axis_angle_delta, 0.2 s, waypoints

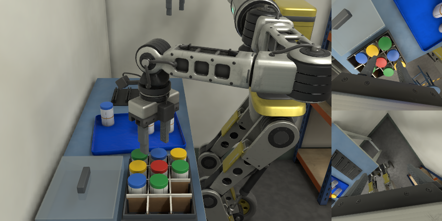R 331 -304 267, 0 0 -100, -34 -94 0, 110. L 293 467 118, 0 1 -100, -59 -81 -1, 54. Base. Camera 191 1054 533, 11 -87 -48, -99 -13 1

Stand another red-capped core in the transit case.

right position: 0.0 0.0 0.0
left position: 1.4 -4.5 0.0; rotation: -0.98 0.05 -0.21 0.3
base: 0.0 0.0 0.0
